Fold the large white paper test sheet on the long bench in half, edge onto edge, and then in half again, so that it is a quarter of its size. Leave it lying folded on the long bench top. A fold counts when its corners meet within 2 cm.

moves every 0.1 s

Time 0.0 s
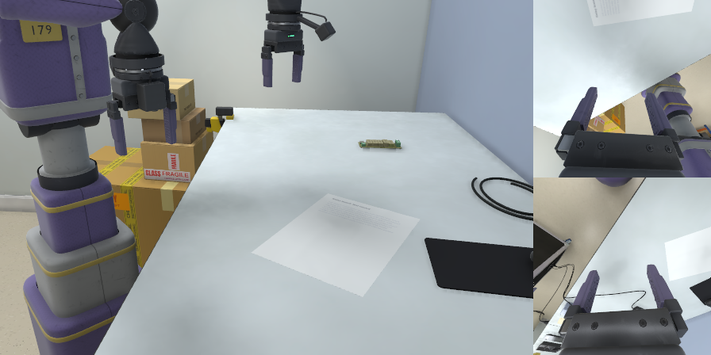C524 R455556404500600500576500566068e400499390 L507545471500600500424500435068e479479517

R498499500 L498499501
L498500501
Re502502501 L498502501e501503497
R498499501 L498504501e501507498
R498498501e502505500 L497507501e502510498
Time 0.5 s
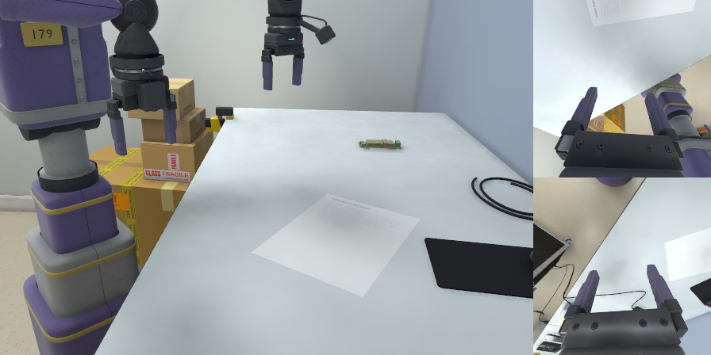C524 R455556404500600500575500566068e400500390 L507547471500600500424500435068e479481517

Re502506500 L497511501e502512497
Re502508499 L498513501e502514497
Re502509499 L498515501e502517497
Re502510499 L498516501e502519498
Re502511499 L498518501e502520498
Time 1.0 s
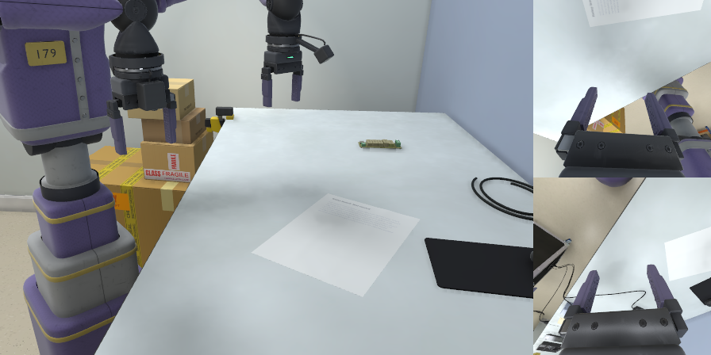C524 R455555404500600500576500566068e400504389 L507556471500600500424500435068e479490517

Re502511499 L498519501e502521497
Re503511500 L498519501e502522498
Re503511500 L498519501e502522498
Re503512500 L498520501e502522498
Re503512500 L498519501e502522498
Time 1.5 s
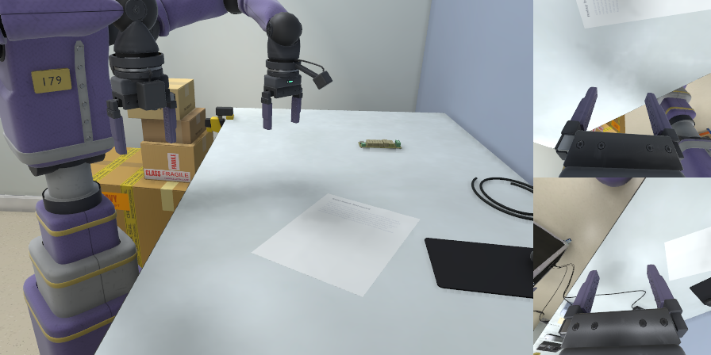C524 R455555404500600500575500566068e400509388 L507568471500600500424500435068e479503518

Re503511501 L497517501e502520498
R498500500e503510501 L497515501e502518498
Re503509501 L498514502e502516498
Re503508501 L498512502e502514498
Re503507501 L498509501e501511498
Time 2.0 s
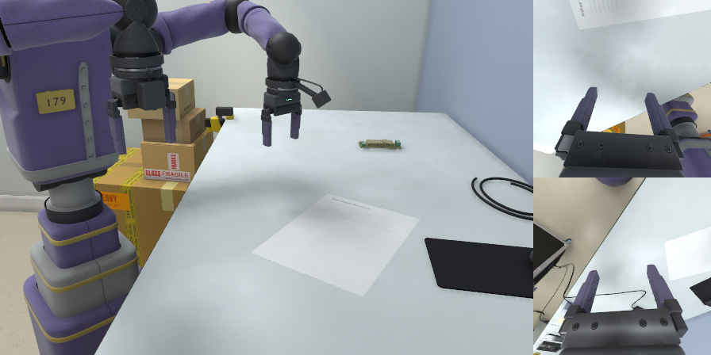C524 R455555404500600500576500566068e401514388 L507576470500600500424500435068e480514519

R498501501 L498506501e501507498
L498503502e501504498
hold
hold
hold
R499501501501500499500
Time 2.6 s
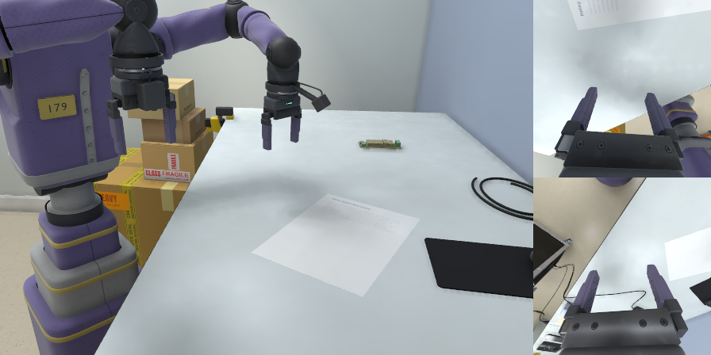C524 R455555404500600500576500566068e401515388 L507577471500600500424500435068e480517519

R498504504504502498500
R497508509510506497500e495507495
R497511516518510496500e490508492 L497499501
R496512522525515496500e486512488
R495510527532522496500e482517487
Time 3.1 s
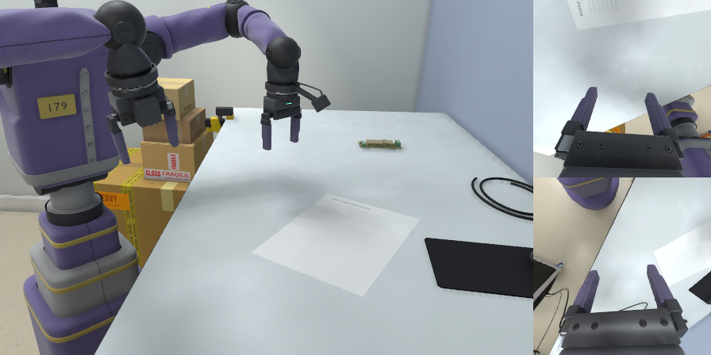C524 R454560411507597525584481551068e396519384 L507577470500600500424500435068e480516519

R495506530539528498500e476518486
R496499529544535501500e470520486
R498491523549541505500e464522487
R500486512553546510500e461523490
R502486496555550516500e460523494
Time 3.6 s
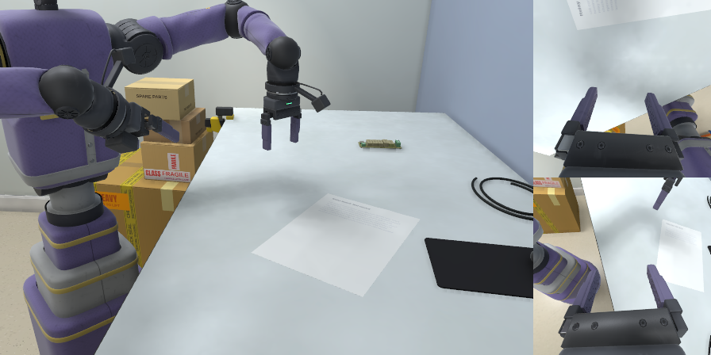C524 R454559423543552574590480462068e378529377 L507577470500600500424500435068e480516519

R501492480556553521500e456519497
R498503466555554525500e456518501
R491516456553554527500e457516505
R482528454549551528500
R472538457545548528500
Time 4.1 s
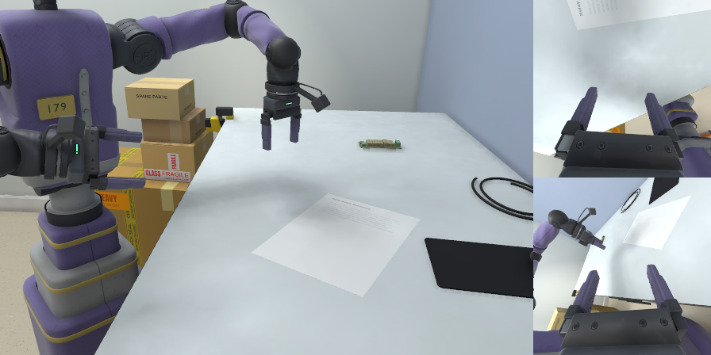C524 R450564405591523535508573433068e354537378 L507577470500600500424500435068e480517519

R465543465539543527500
R461542474532537525500
R462536483525530521500
R468528491518523516500
R478519496511515511500
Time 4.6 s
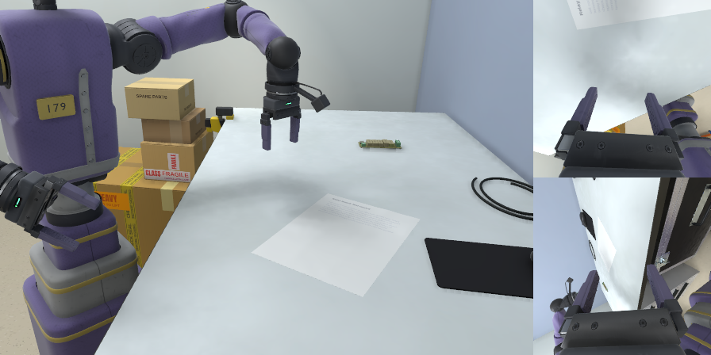C524 R431584392585553496447585497068e340538383 L507577470500600500424500435068e480517519

R489509499505506506500
hold
R499500500500500500500
hold
hold
R499499501 L499499502
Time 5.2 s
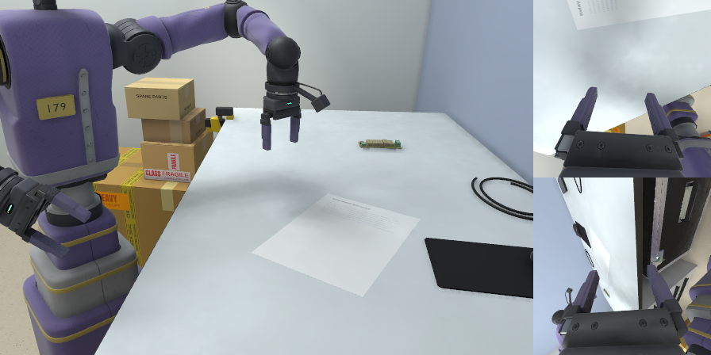C524 R429586391582557494443582504068e339537384 L507577470500600500424500435068e480516519

L501500503499498500500
L504501506498496499500
L508502509497493499500
L511505512496490500500e498508506
Re500502500 L512508514496488500500
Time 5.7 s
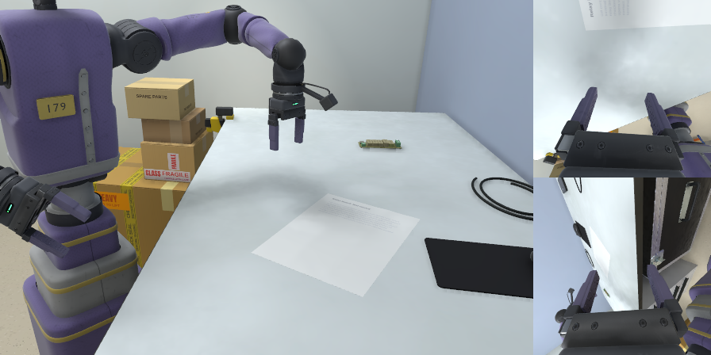C524 R429586391582557494443582504068e339537384 L511579474500600495432497427068e479521522

L512512513495487501500
L511517511494487502500e499522504
L510521507494487502500e499529502
Re500501499 L507525500494488503500e501533497
L505527491495491504500e504532490
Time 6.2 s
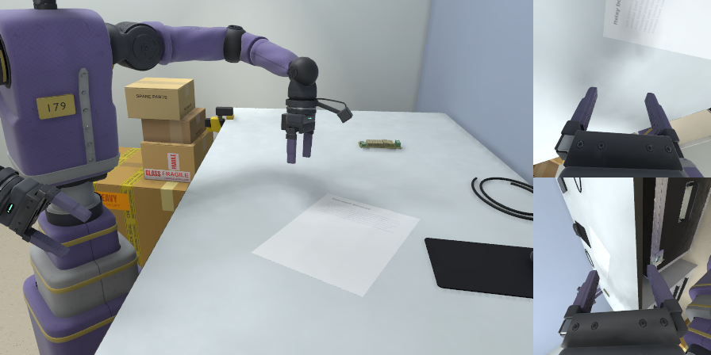C524 R429586392582557494443582504068e339538384 L518590477498599484452485414068e478533523

L504526481496494504500e507532481
L503524472497497503500e508529475
L502520466e510522469
L503514461500502500500e511515464
L504506459501504498500e511508462
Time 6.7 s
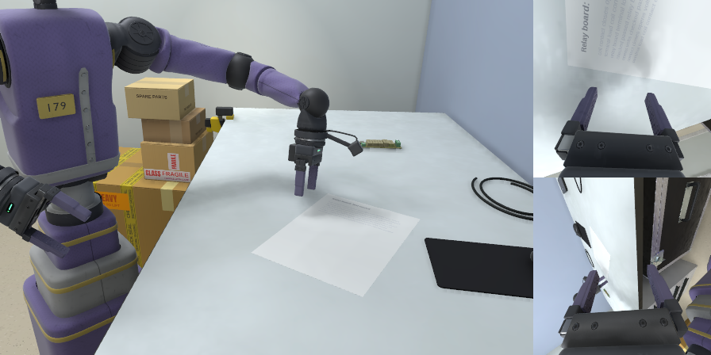C524 R429586391582557494443582504068e339538384 L521602462493598480457479412068e483546509

L506498459502505495500e511501461
L508492461503505493500e509497461
L510486465504505492500e506493463
L511483470504505491500e505489466
L510481475503504490500e503488473
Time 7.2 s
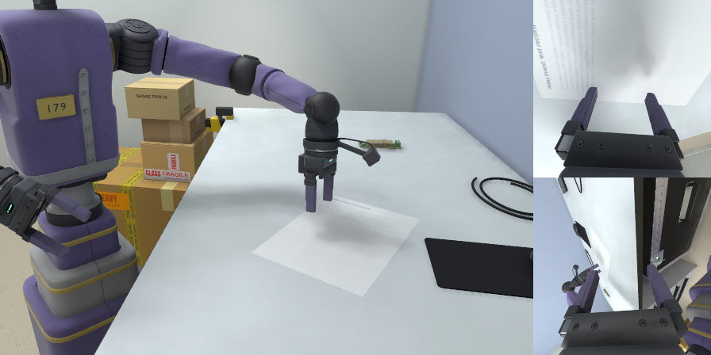C524 R429586391582557494443582504068e339538384 L526598441503599487447490416068e488543490

L509481481503503491500e501489477
L507484487503502493500e500491481
L505489492502501495500e500494485
L502494497
hold
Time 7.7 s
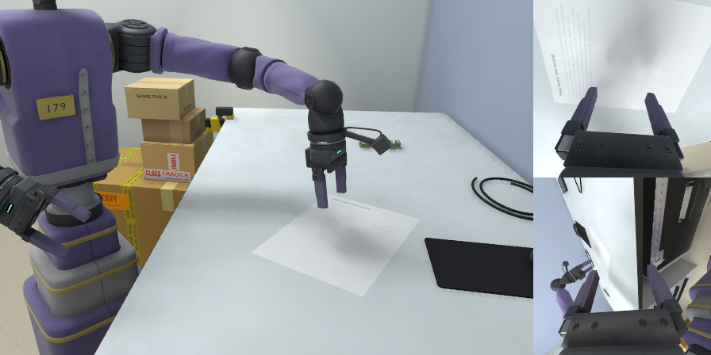C524 R429586391582557494443582504068e339538384 L530591434514599491443500418068e488539483

hold
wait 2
L497499501
L496498502
hold
hold
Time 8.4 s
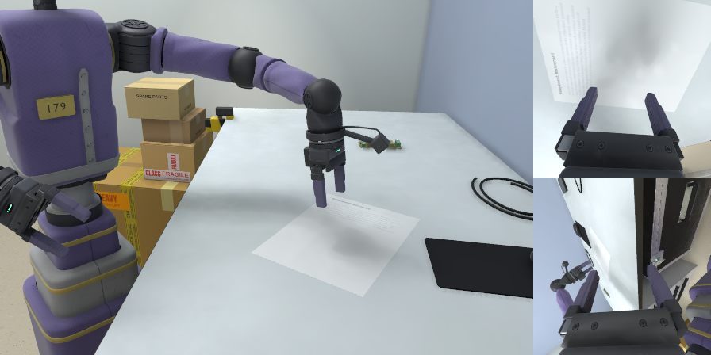C524 R429586391582557494443582504068e339538384 L530591435514599491443500418068e488539484

L499513500
L500527500499500499500
L500529500
L499525501
L499519501
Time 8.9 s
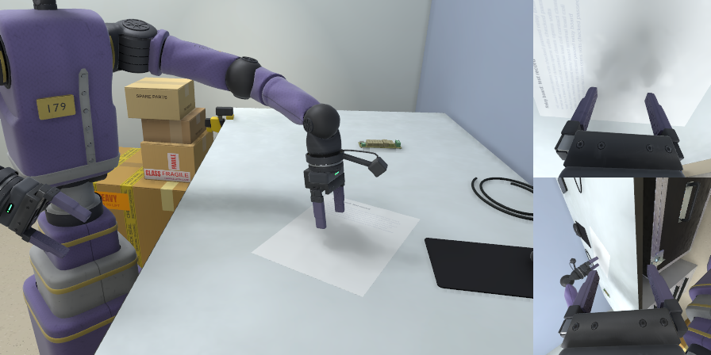C524 R429586391582557494443582504068e339538384 L530603434514598490443500418068e487544481

L499514501
L498511501
L498509501
R499500501 L498506501
hold
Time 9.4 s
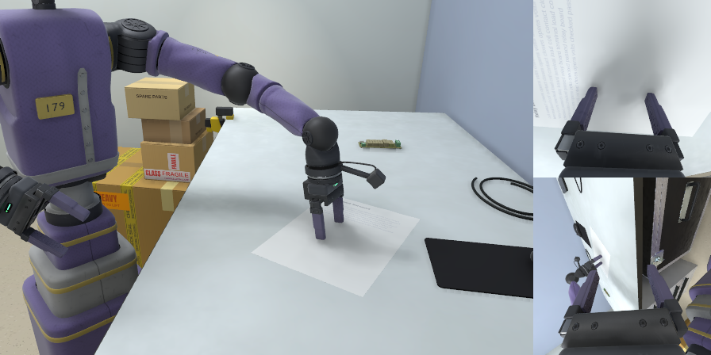C524 R428586391582557494443582504068e339538384 L530608434515598489443500418068e486546479

hold
hold
L483506497500497500500
L467506494500494500500
L461506494500493501500
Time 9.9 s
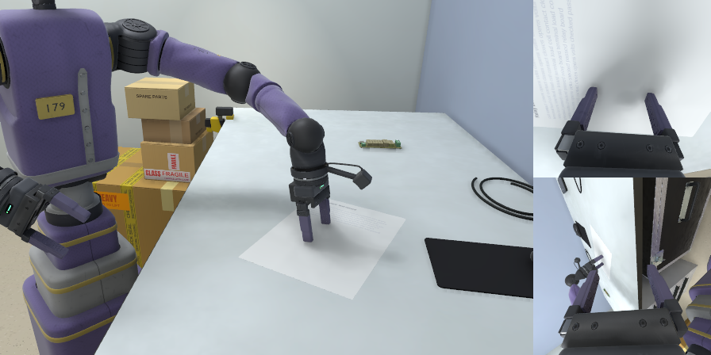C524 R429586391582557494443582504068e339538384 L522608432516598490448500414068e486547483

L461506493501492501500e500500506
L461505493501492501500
L461505493500493501500
L461505493501493501500
L461505493501492501500
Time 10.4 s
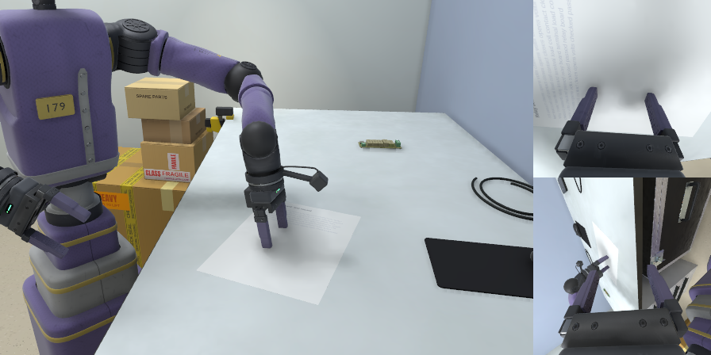C524 R429586391582557494443582504068e339538384 L501608427517598493461500408068e486547485

L461505493500492501500
L461504493501493501500
L461504493501493501500
L461504493500492500500
L461504493500492500500
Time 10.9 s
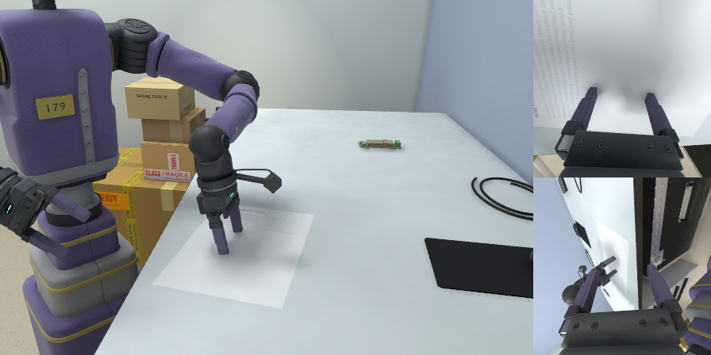C524 R429586391582557494443582504068e339538384 L481608422518598495476499403068e485550480

L462503493501492501500e493507480
L462503493501493501500
L462503493500493500500
L462503493500492500500
L465501494501493501500
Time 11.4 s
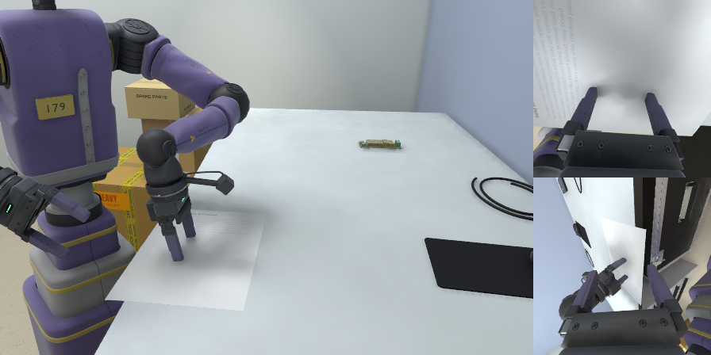C524 R429586391582557494443582504068e339538384 L461608418518598498490500401068e480555469

L479492499500497501500
L495482505498501502500
L506481512495504504500
L511487517493506505500
L514493521491509506500
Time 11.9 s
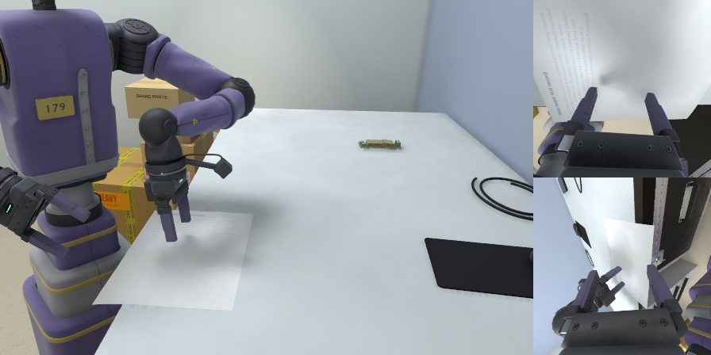C524 R429586391582557494443582504068e339538384 L461600422511599489484490402068e482553474

L516496524489510507500
L517497525489510507500e508485551
L516498525489511508500
L516499524489511508500
R500501503 L516499524490510507500
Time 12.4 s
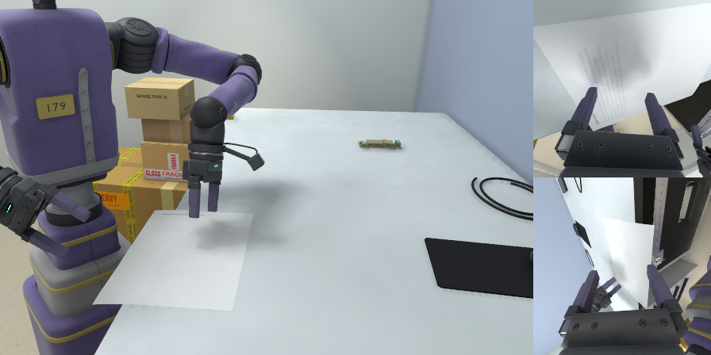C524 R429586392582557494443582504068e339538384 L470599436493594467468467411068e485545503

R503507514 L516498524490510507500
R506513526 L516497524489510508500
R507515531 L516498524489510508500
R507515531 L516498524489511507500
R507515531 L516498524489511507500
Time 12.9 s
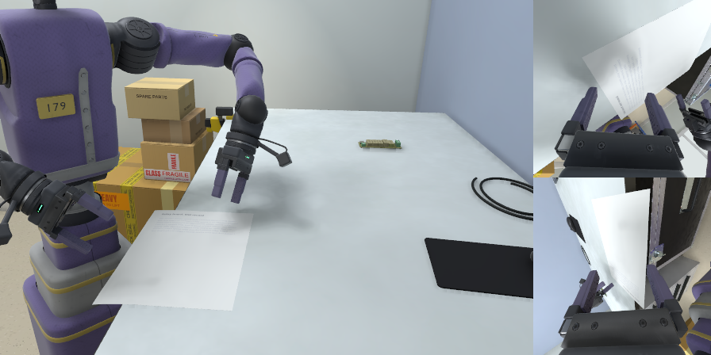C524 R433594406582557494443582504068e346547383 L480598449472583453458445428068e480536520

R507515531 L516497523488511507500
R506515531 L515497523488511507500
R506514529 L513497521489510507500
R503509518 L507498512493506504500
R500503506 L501499504
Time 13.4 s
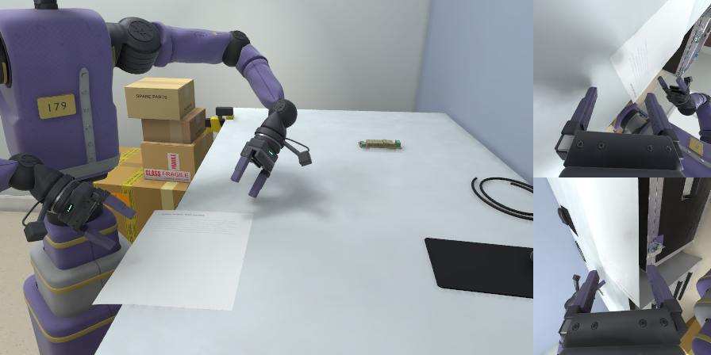C524 R436600419582557494443582504068e356561386 L487598459456571445456429445068e479534523

R498500501500500500500 L498499500500501500500
hold
hold
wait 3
R498499500 L499499499
hold
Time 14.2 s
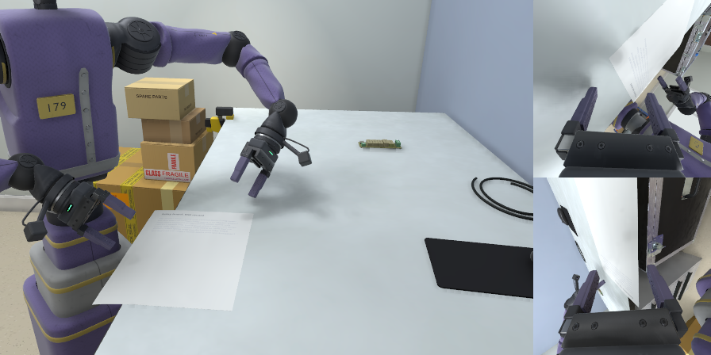C524 R436600419582557494443582504068e355561386 L487597458455571445455429445068e479534523

R498500500
hold
hold
R505504499 L499499501500500500460
R512509499 L499499501500500500460
R514510499 L499500500500500500460
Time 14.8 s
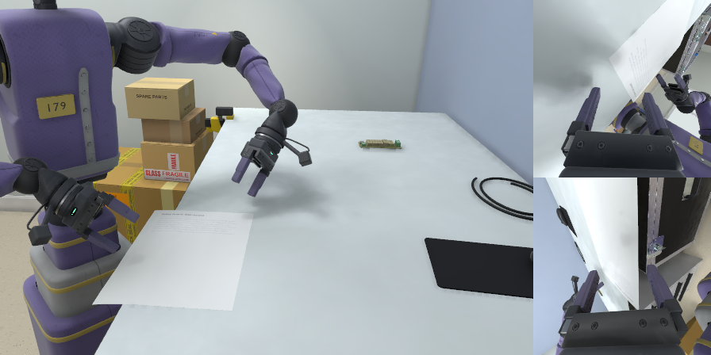C524 R439602419582557494443582504068e358562387 L487597459455571445455429445052e479534523

R513510499500501500500 L498500500500500500460
R513510499 L498499500500500499462
R512509499
R506504499
hold
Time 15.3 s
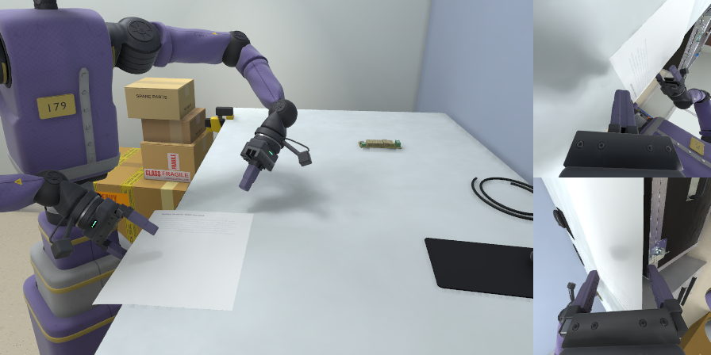C524 R445607418582557493443582504068e364565388 L487598458456571445455429445000e479534523

R499499500
hold
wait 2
R498498500500500500460
R498496500500500500460
R499495501500500500460
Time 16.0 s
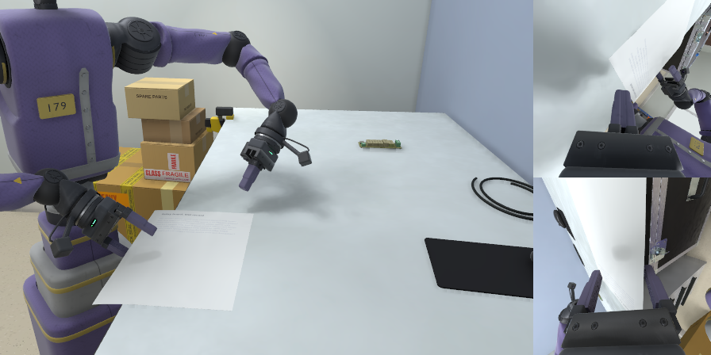C524 R445607418581558493443582504052e364565388 L487597458456571445455429445000e479534523

R499495501500500500460
R499495500500500500462
R499495500
R499495500
R499495500
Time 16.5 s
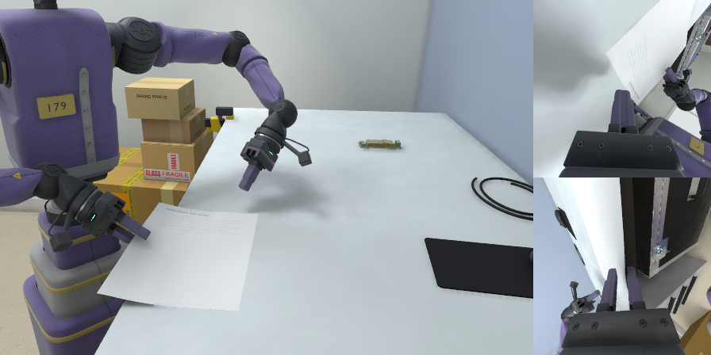C524 R445604418581558493442582505007e364564387 L487597458456571445455429445000e479534523

R499495500
R499493500
R499485500501500507500e514485490
R499477501501500514500
R499474501501499517500
